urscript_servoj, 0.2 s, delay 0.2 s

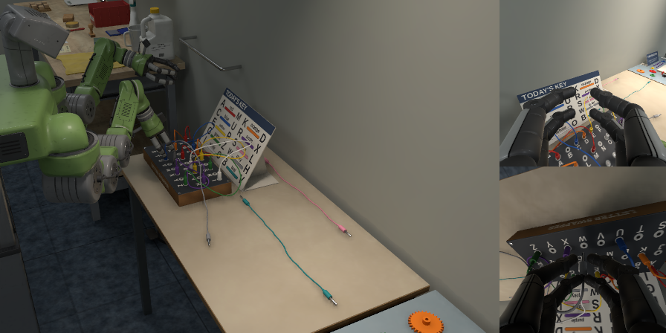R joints -62 64 7 37 19 -124 19, 480 332 132, 41 -9 -91, 17 98 -1, 13, tips 18 -14 147, 18 14 147, -18 9 147, -18 -8 147. L joints 54 19 95 3 115 -121 67, 560 451 359, 77 -56 -31, -59 -81 1, 21, tips 18 18 147, 18 -18 147, -18 -19 146, -18 19 147. Torso joints 609. Base. Camera -60 -1360 1051, 40 78 -49, 89 -45 1
servoj([-1.0770, 1.1135, 0.1249, 0.6540, 0.3370, -2.1680, 0.3307]) # right
rq_move(230) # right
set_thumb([0.018, -0.014, 0.147]) # right
set_index([0.018, 0.014, 0.147]) # right
set_middle([-0.018, 0.009, 0.147]) # right
set_ring([-0.018, -0.008, 0.147]) # right
servoj([0.9417, 0.3292, 1.6521, 0.0516, 2.0114, -2.1146, 1.1707]) # left
rq_move(214) # left
set_thumb([0.018, 0.018, 0.147]) # left
set_index([0.018, -0.018, 0.147]) # left
set_middle([-0.018, -0.019, 0.146]) # left
set_ring([-0.018, 0.019, 0.147]) # left
set_torso([0.609])
set_base([0.000, 0.000, 0.0000])

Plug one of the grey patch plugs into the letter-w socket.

servoj([-1.0854, 1.0978, 0.0979, 0.6500, 0.2875, -2.1063, 0.3165]) # right
rq_move(229) # right
set_middle([-0.018, -0.002, 0.142]) # right
set_ring([-0.018, 0.003, 0.142]) # right
rq_move(213) # left
set_base([0.000, 0.000, 0.0001])
